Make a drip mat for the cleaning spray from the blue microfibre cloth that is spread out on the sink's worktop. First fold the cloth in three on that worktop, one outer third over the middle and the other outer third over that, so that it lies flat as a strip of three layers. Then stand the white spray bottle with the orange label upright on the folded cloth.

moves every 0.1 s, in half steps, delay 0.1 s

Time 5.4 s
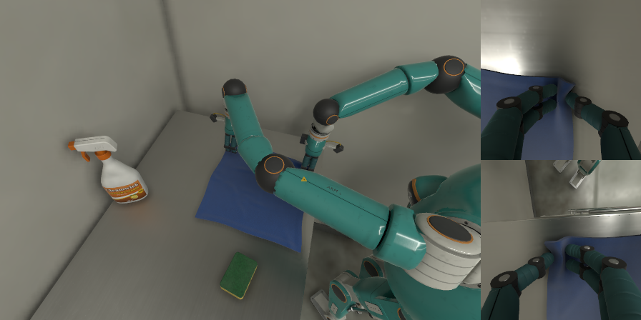C553 R555674375498600495469495405012t500484646i512513646m488513647e626593389 L491675397498600495531505595009t500514646i512488646m488488646e517620329

Rt500506500i500495500m500495500 Lt500494500i500505500m500505500
Rm500495500 Lt500494499i500505500m500505500
Rt500506499i500496500m500495500 Lt500498499i500501500m500505500
Rt500506499i500496500m500495500 Lm500506499
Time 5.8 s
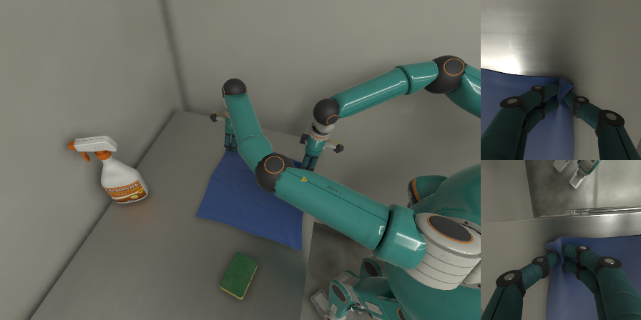C553 R555674375498600495469495405004t500488646i512508646m488508647e626593389 L491675397498600495531505595007t500514647i512489647m488491647e517619329

R500510500t500506499i500496500m500495500 L499508498t500491497i500506498m500505498
R501498497t500502499i500496500m500500499 L498496497t500480491i500514494m500513494
R500484496i500495500m500501500 L497482495t500471484i500521490m500520490
R497472490i500495500m500501500 L496470489t500470482i500523488m500520489
R497468483i500494500 L495468484t500474484i500521489
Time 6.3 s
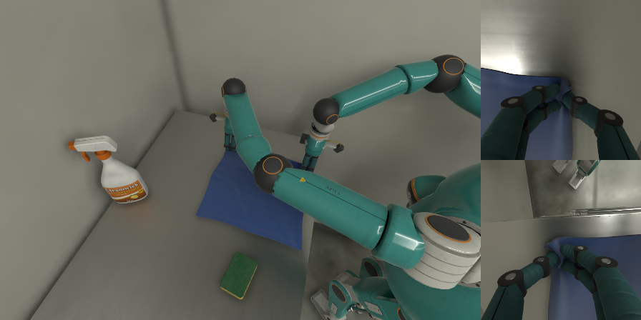C553 R554672374499600495469495405003t500487646i512506647m488508647e626592389 L491673396498600495531506595000t500509645i512493646m488494646e515618328

R496478481t500507497i500495497m500496498 L496478481
R495486484t500518492i500488493m500487494 L495486484
R497492490t500528485i500480488m500480490 L497494490
Rt500529483i500478487m500480489
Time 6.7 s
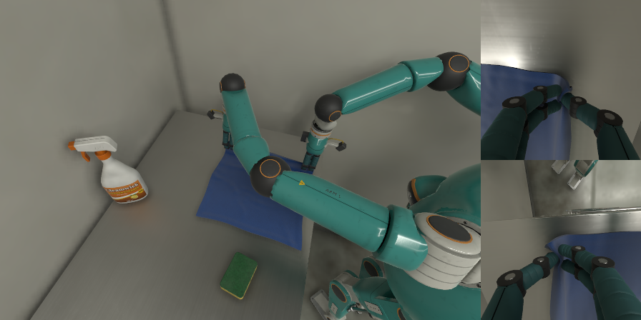C553 R553667371499600495469495405000t500489646i512505647m488506646e625590387 L490668393498600495531505595000t500508645i512493646m488494646e513616325

Rm500481490
hold
Ri500478488
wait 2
R500504500 L498504501
hold
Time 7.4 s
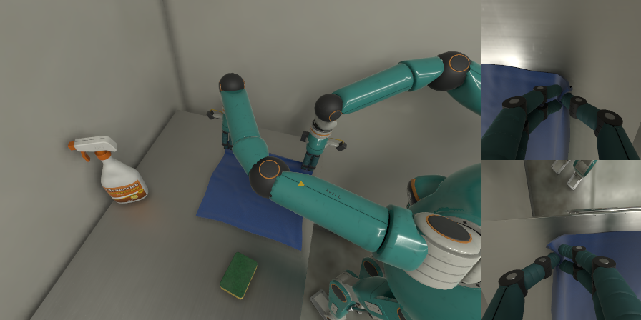C553 R553667370499600495469495405000t500490645i512505647m488505645e625590387 L490668393498600495531505595000t500508645i512493646m488494646e513616325

hold
hold
R496490486 L496492486
R491482470 L491482470502500499500
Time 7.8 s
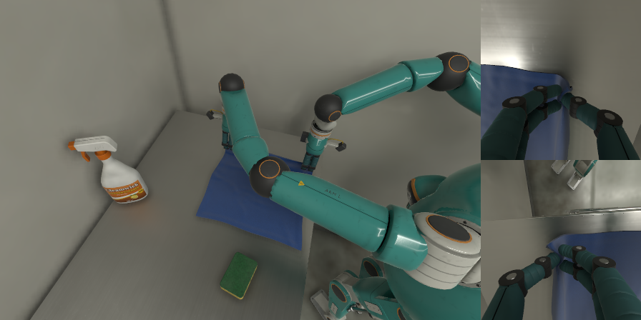C553 R553667370499600495469495405000t500490645i512505647m488505645e625590386 L490668392498600495531505595000t500508645i512493646m488494646e513616324

R487480454503500501500e483482468 L485480455
R484486447504500500500e478484460 L481486446503500498500
R482492443503500498500 L481492441
R482504443 L481502441503500498500
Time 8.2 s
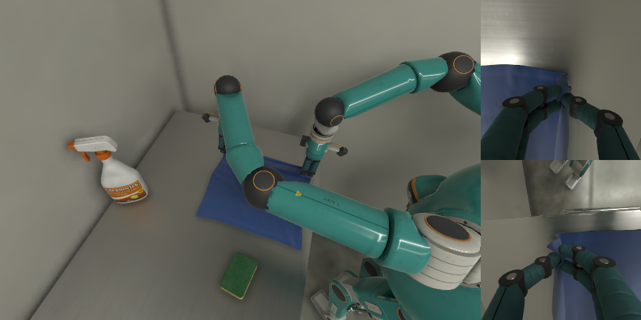C553 R550663361499600497469497405000t500490645i512505647m488505645e621587378 L486664383499600497531503595000t500509645i512493646m488494646e507615312

R481512446502500499500 L480512444
R483520449504500500500 L482522448503500498500
R488526456 L486528457
R490530468502500499500 L490530468502500499500
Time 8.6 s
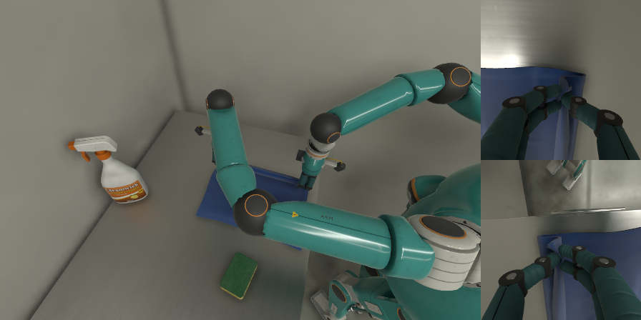C553 R546666349500600499469499405000t500490645i512505647m488505645e616590370 L483667371500600499531501595000t500509645i512493646m488494646e504616299

R494528483 L494528483
R497520490 L497522490
R500512496 L497512495
L499504498
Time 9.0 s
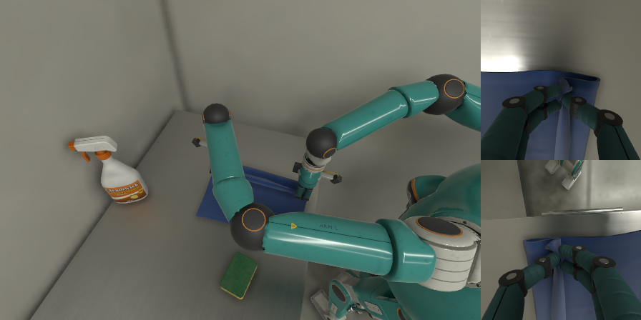C553 R545671345500600500469500405000t500490645i512505647m488505645e614594368 L482672367500600500531500595000t500509645i512493646m488494646e503617296

hold
R500500500
Rt500526484 Li500519490
R501500497t500517490i500488493m500490495 L499500498t500484490i500511494m500510494
R500500496t500499497i500506498m500507499e500492493 L498500497t500502498i500495499m500494499
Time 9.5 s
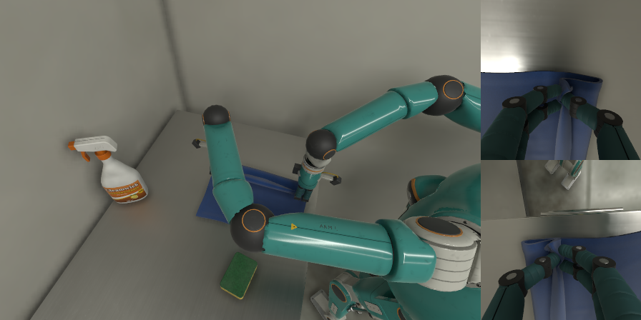C553 R545671345500600500469500405000t500490645i512505647m488505645e614594368 L481672367500600500531500595000t500509645i512493646m488494646e503617296

R499500494t500485500i500519500m500519501e498494492 L497500495t500516501i500484501m500483501
R499500494t500483501i500521501m500521502 L497500495t500519501i500482501m500481501
R499500494t500483502i500519501m500518502 L498502492t500518502i500484501m500482502
R495496491t500493501i500508501m500508501 L497496490t500508500i500493500m500492500
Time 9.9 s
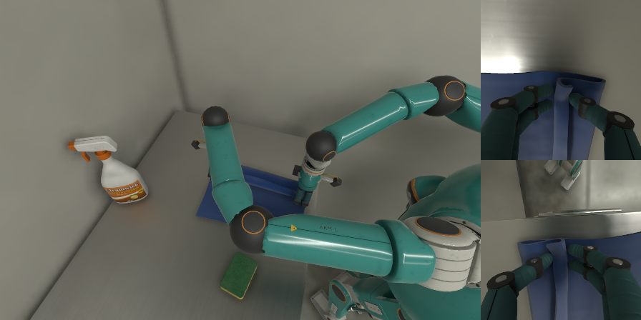C553 R545671344500600500469500405031t500475645i512524647m488524647e613593367 L481672366500600500531500595032t500525645i512477647m488476646e503617295

R494496483i500502500m500502500 L497496483t500501500i500498500m500498500
R493494476t500501500i500499500m500499500 L494494478
R490488471 L491488470
R488480465 L488480465m500501500
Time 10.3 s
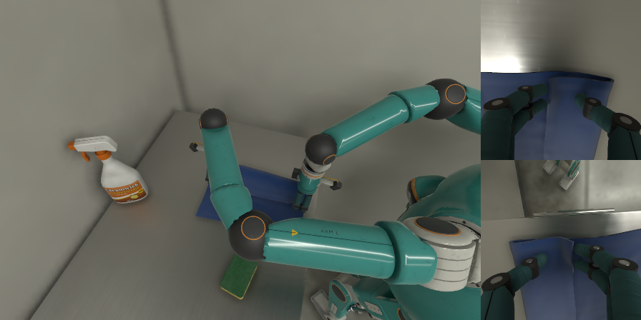C553 R543669339500600500469500405035t500473646i512526647m488526647e612593363 L479670361500600500531500595035t500527645i512474647m488474646e503616290

R489470462 L489470462
R489464467501504502500 L491464466500496500500
R493472476497520502500 L492470475500476500500
R495482484491542505500e504482500 L495482484499452498500
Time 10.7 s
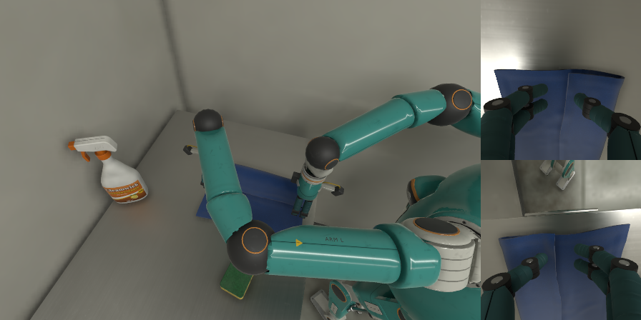C553 R541663332499600499463499407035t500474646i512526647m488525647e611591357 L477664354500600500524500597035t500526645i512475647m488475646e502611284

R496488486488562507500e508476509 L493488485501428497500
R496486481486576508500e512470512 L493488481501412497500
R497490476484582508500e511470510 L494492475498406497500
R495490477484584508500 L493492476498404497500
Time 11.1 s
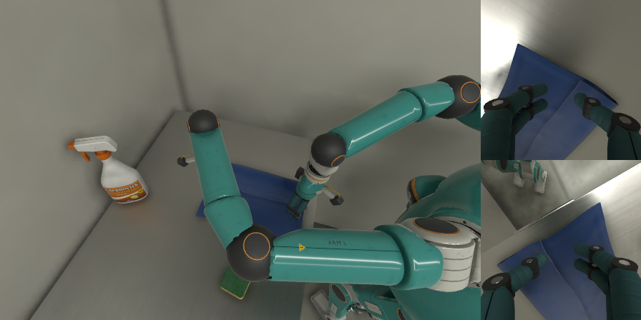C553 R540660328492599492422488439035t500474646i512526647m488525647e613585359 L476661350502600500464500593035t500526645i512475647m488475646e503609281

R495494477484584508500 L493494476499402498500
R494498475485584509500e512464493 L493498476501402497500
R495498473485584509500e513456478 L492498475501402497500
R498500473484584508500e508464474 L493502474498404497500
